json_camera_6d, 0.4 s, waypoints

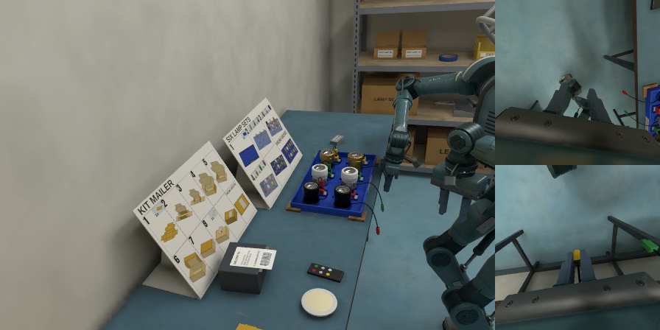R 550 87 1570, -4 87 50, -30 46 -83, 12. L 516 121 1001, 10 88 47, -60 -32 73, 39. Base. Camera 1605, -10 -88 -47
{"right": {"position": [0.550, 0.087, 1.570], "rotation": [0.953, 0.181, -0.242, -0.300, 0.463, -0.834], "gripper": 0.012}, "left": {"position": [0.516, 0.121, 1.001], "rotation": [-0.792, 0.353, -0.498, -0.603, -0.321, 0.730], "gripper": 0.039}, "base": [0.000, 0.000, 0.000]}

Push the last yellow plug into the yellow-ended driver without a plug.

{"right": {"position": [0.531, -0.026, 1.529], "rotation": [0.990, 0.034, 0.136, 0.109, 0.423, -0.900], "gripper": 0.000}, "left": {"position": [0.516, 0.121, 1.001], "rotation": [-0.792, 0.353, -0.498, -0.603, -0.322, 0.730], "gripper": 0.039}, "base": [0.000, 0.000, 0.000]}
